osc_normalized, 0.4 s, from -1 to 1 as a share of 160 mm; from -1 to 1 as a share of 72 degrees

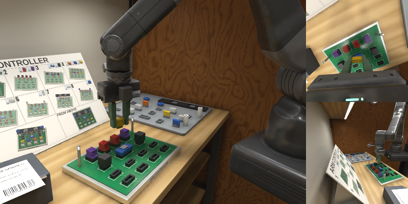R 411 331 111, 1 0 -100, -2 -100 0, 30. Base. Camera -105 638 375, 73 -61 -32, -63 -78 4

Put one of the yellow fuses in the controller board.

[-0.469, 0.321, -0.031, 0.003, 0.000, 0.208, 0.99, 0.000, 0.000, 0.000]
